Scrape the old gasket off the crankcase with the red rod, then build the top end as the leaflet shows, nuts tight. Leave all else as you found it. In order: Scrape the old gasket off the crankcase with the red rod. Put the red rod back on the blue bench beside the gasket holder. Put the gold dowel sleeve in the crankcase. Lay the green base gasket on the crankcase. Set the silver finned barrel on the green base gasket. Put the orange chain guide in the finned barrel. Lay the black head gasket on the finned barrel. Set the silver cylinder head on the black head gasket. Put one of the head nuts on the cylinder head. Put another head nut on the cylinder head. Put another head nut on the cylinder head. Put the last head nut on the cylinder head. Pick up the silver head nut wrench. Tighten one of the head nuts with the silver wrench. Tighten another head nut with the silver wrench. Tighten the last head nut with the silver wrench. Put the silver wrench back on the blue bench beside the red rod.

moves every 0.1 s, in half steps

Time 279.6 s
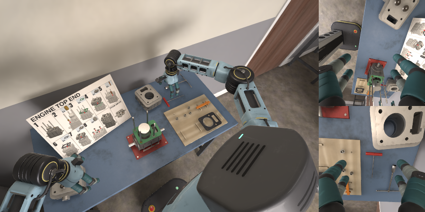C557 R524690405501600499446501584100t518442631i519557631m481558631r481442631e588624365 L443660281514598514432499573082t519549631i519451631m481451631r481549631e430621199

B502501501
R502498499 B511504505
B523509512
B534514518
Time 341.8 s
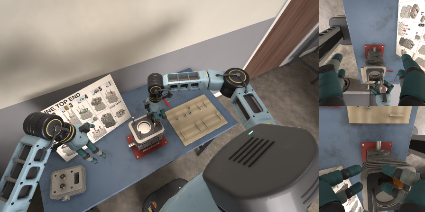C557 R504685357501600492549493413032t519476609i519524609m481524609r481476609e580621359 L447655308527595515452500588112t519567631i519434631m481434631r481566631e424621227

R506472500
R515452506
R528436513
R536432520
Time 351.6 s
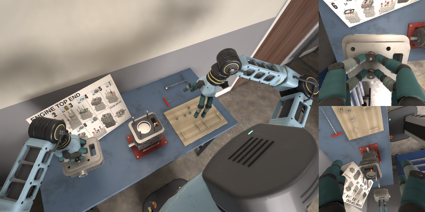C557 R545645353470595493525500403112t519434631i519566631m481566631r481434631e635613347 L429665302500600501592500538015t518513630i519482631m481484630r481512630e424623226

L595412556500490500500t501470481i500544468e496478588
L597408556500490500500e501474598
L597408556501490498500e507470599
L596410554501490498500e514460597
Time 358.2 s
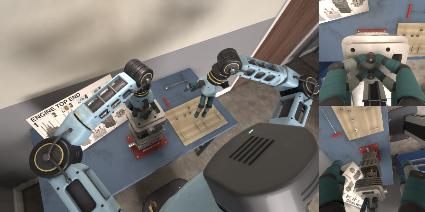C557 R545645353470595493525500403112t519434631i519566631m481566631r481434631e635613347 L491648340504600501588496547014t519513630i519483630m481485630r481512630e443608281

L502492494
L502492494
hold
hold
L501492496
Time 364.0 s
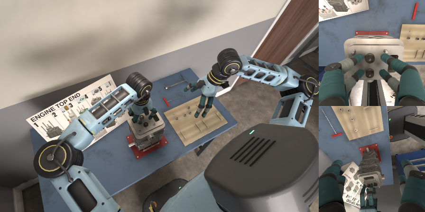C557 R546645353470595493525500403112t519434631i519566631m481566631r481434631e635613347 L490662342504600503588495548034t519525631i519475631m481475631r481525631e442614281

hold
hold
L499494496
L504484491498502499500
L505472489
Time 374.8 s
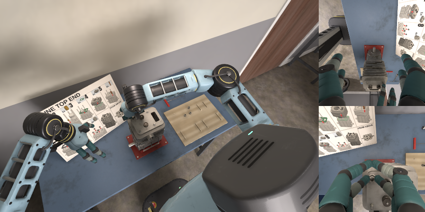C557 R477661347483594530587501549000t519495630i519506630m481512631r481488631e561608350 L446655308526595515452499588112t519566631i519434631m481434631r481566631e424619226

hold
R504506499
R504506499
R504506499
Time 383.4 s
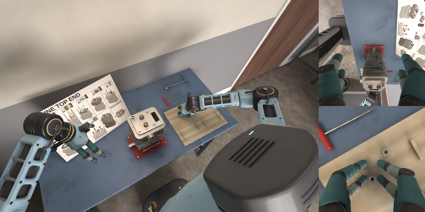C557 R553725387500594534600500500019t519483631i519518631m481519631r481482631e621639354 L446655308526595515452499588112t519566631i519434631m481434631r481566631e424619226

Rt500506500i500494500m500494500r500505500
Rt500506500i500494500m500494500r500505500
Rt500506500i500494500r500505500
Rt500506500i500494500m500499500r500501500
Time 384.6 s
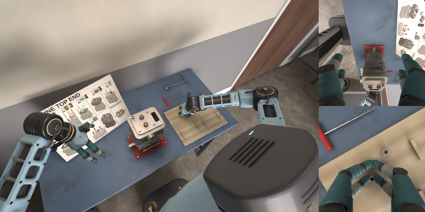C557 R553725387500594534600500500000t519495630i519506630m481512631r481488631e621639354 L446655308526595515452499588112t519566631i519434631m481434631r481566631e424619226

R500472500
R500442500
R491400494499496502500e518458501
R480370482500492500500
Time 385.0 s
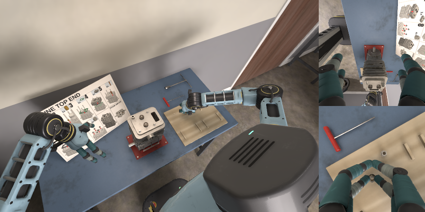C557 R552715387499594534600501501000t519495630i519506630m481512631r481488631e623636354 L446655308526595515452499588112t519566631i519434631m481434631r481566631e424619226

R457358460500484500500
R437360440500476500500
R427372425500470500500
R424378420499466498500
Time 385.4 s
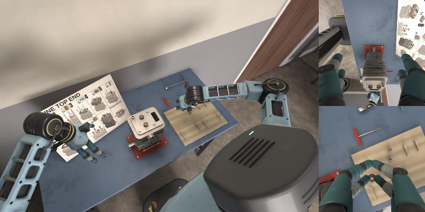C557 R542692378494594534599501514000t519495630i519506630m481512631r481488631e622629355 L446655308526595515452499588112t519566631i519434631m481434631r481566631e424619226

R420380417499464498500
R416380418498464499500e432452524 Le500500500
R413378420500464500500
R413378422500466500500
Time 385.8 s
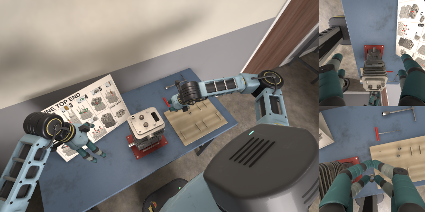C557 R528672364488594532594501534000t519495630i519506630m481512631r481488631e612622359 L446655308526595515452499588112t519566631i519434631m481434631r481566631e424619226

R408386416500468500500
R401400410498472499500
R392430399498478499500
R386460392498486499500
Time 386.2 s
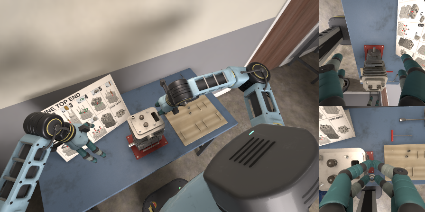C557 R511657350484594530588500547000t519495630i519506630m481512631r481488631e595614360 L446655308526595515452499588112t519566631i519434631m481434631r481566631e424619226

R383486387
R382500389499496502500
R397506405
R417506423
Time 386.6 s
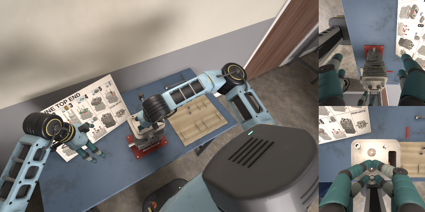C557 R493657332484594529587500549000t519495630i519506630m481512631r481488631e570611355 L446655308526595515452499588112t519566631i519434631m481434631r481566631e424619226

R451504452
R477502476
hold
hold
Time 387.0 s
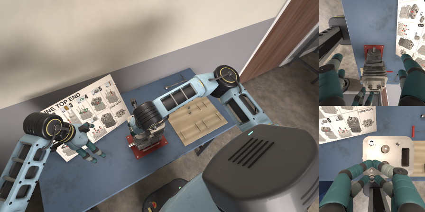C557 R488657328483594529587501550000t519495630i519506630m481512631r481488631e563611351 L446655308526595515452499588112t519566631i519434631m481434631r481566631e424619226

hold
hold
hold
hold
R506500502
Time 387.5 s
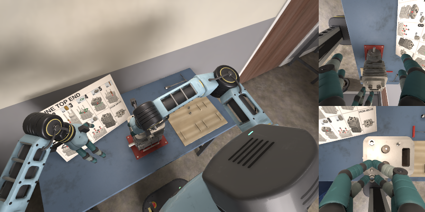C557 R488657328482594529587501550000t519495630i519506630m481512631r481488631e563611351 L446655308527595515452499588112t519566631i519434631m481434631r481566631e424619226

hold
hold
hold
hold
R496502507
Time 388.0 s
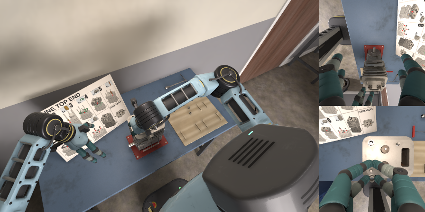C557 R488658328482594529587501550000t519495630i519506630m481512631r481488631e563611351 L446655308526595515452499588112t519566631i519434631m481434631r481566631e424619226

R492506516
R489512518
R493516513
hold
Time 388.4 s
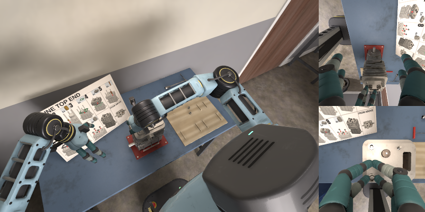C557 R486659331483594529587501550000t519495630i519506630m481512631r481488631e563612351 L446655308526595515452499588112t519566631i519434631m481434631r481566631e424619226

hold
hold
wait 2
R502500499
hold
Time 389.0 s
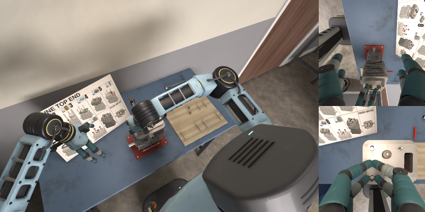C557 R486660331482594529587501550000t519495630i519506630m481512631r481488631e563612351 L446655308526595515452499588112t519566631i519434631m481434631r481566631e424619226

R503504497
R503506497
R502506499
R502506499
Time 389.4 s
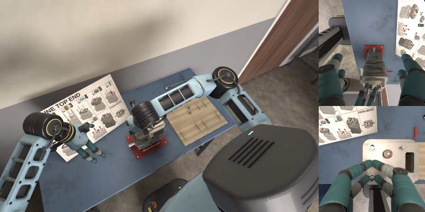C557 R486661331482594529587501550000t519495630i519506630m481512631r481488631e563613351 L446655308526595515452499588112t519566631i519434631m481434631r481566631e424619226

R502506499
R502506499
R500506500
hold
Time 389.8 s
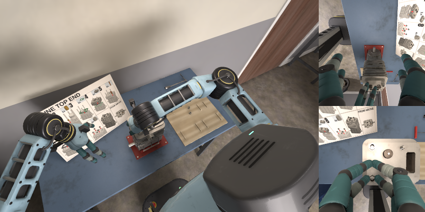C557 R486662331483594529587501550000t519495630i519506630m481513632r481489631e562613351 L446655308526595515452499588112t519566631i519434631m481434631r481566631e424619226

R502498499
R502498499
hold
hold
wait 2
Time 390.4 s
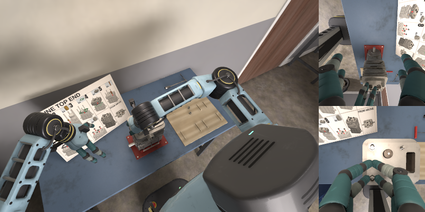C557 R486662331483594529587501550000t519495630i519506630m481513632r481489631e562613351 L446655308526595515452499588112t519566631i519434631m481434631r481566631e424619226

R500500500t500506497
Rt500501498i500495497m500490496r500509496
Rt500492500i500506500m500500498r500499499
Rt500486501i500513501m500506500r500492500
Rt500487501i500513501m500507499r500491500
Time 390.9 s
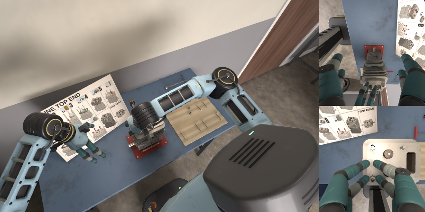C557 R485662331483594529587501550011t519486631i519513631m481516631r481485631e562613351 L446655308526595515452499588112t519566631i519434631m481434631r481566631e424619226

Ri500510501m500507500r500491500
Rm500504500r500496500
Rm500501500
R504496499
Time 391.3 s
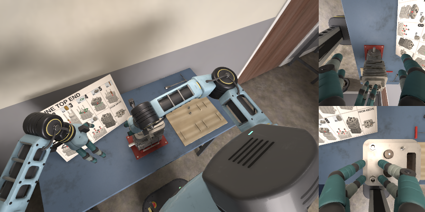C557 R485662331482594529587501550023t519480631i519520631m481521631r481480631e562613351 L446655308526595515452499588112t519566631i519434631m481434631r481566631e424619226

R504482499
R504468499
R504458499
R504460499
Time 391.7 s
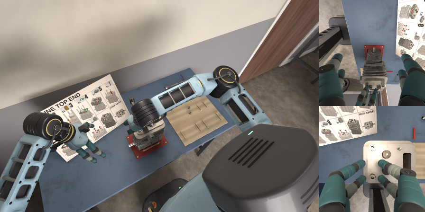C557 R486658331482594529587501550024t519480631i519520631m481520631r481480631e563611351 L446655308527595515452499588112t519566631i519434631m481434631r481566631e424619226

R504472499
R504484499
hold
hold
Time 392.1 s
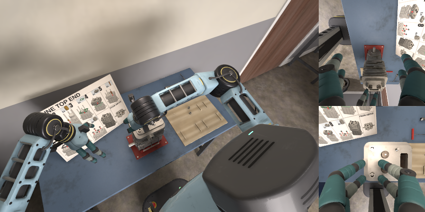C557 R486655331482594529587501550024t519480631i519520631m481520631r481480631e563610351 L446655308526595515452499588112t519566631i519434631m481434631r481566631e424619226

hold
R527498522t500498500i500503500m500502500r500498500
R557498544t500494500i500506500m500505500r500495500
R591498569500502500500
R612498585t500495500i500505500m500505500r500495500
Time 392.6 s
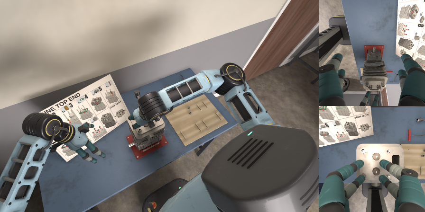C557 R492655336482594529587501550032t519475631i519524631m481524631r481476631e571610355 L446655308527595515452499588112t519566631i519434631m481434631r481566631e424619226

R623502592500504500500t500496500i500505500m500505500r500495500
R625512592t500495500i500505500m500506500r500494500
R621534591501504498500r500496500
R616558588m500503500
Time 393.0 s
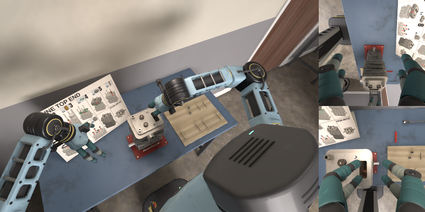C557 R512656352482594529588502548042t519470631i519529631m481529631r481471631e594614360 L446655308527595515452499588112t519566631i519434631m481434631r481566631e424619226

R605584579
R597604571501502498500
R591614565
R589616562501502498500
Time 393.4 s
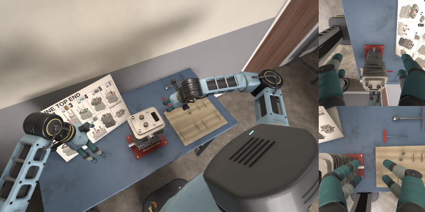C557 R528672365483594529588501547044t519469631i519530631m481530631r481470631e614622358 L446655308527595515452499588112t519566631i519434631m481434631r481566631e424619226

R589614562
R591616563502502499500
R590618567502502501500
R590622569502502501500e556524467
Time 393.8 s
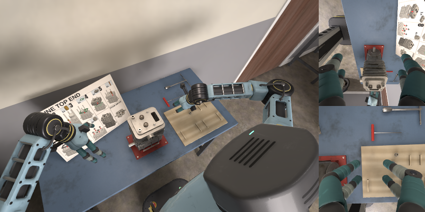C557 R542691376484594530589501546044t519469631i519530631m481530631r481470631e627629353 L446655308526595515452499588112t519566631i519434631m481434631r481566631e424619226

R588620566
R583612561502502501500
R573594552
R559572542502502501500
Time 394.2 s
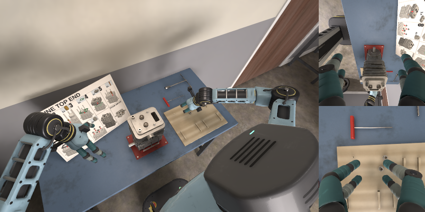C557 R556710387484594530589501546044t519469631i519530631m481530631r481470631e634632349 L446655308526595515452499588112t519566631i519434631m481434631r481566631e424619226

R539544527
hold
hold
hold
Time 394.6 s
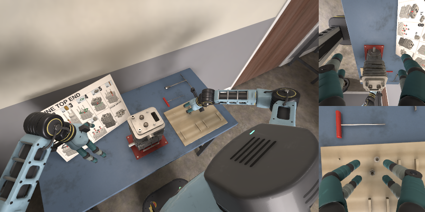C557 R560716390484594531589501545044t519469631i519530631m481530631r481470631e635633347 L446655308526595515452499588112t519566631i519434631m481434631r481566631e424619226

hold
hold
hold
R499498498
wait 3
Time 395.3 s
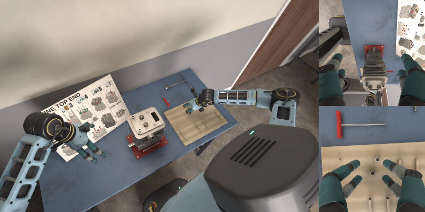C557 R560716390484594531589501545044t519469631i519530631m481530631r481470631e635633348 L446655308526595515452499588112t519566631i519434631m481434631r481566631e424619226

R498514501t500505500i500495500m500495500r500505500
R497528503500498500500t500511500i500490500m500489500r500510500
R497536505t500503499i500495499m500495499r500505499
R499534504t500503500i500496500m500496500r500504500
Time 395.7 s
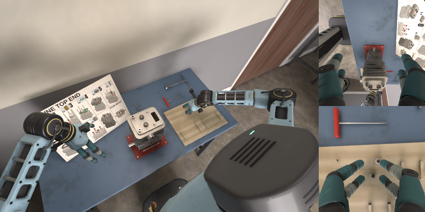C557 R560720391484594530589501546031t519476631i519523631m481523631r481477631e633635348 L446655308526595515452499588112t519566631i519434631m481434631r481566631e424619226

R499530502t500501500i500498500m500498500r500502500
R500526500500500500500t500506499i500493498m500493498r500507498
Rt500504500i500497500m500496500r500503500
R501508498i500495499m500495499r500505499
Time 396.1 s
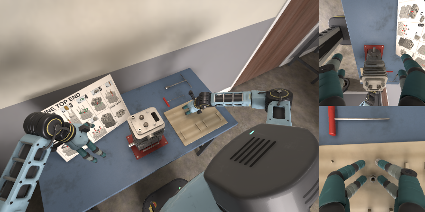C557 R559724391484594530589500546023t519480630i519519630m481519630r481481630e631636349 L446655308526595515452499588112t519566631i519434631m481434631r481566631e424619226

Rt500501501i500500501m500500501r500500501
Rt500502500i500496500m500497500r500503500
Rt500500501i500501501m500501501r500499501
hold
R502500499t500499500
R502502499500498500500
R504504499
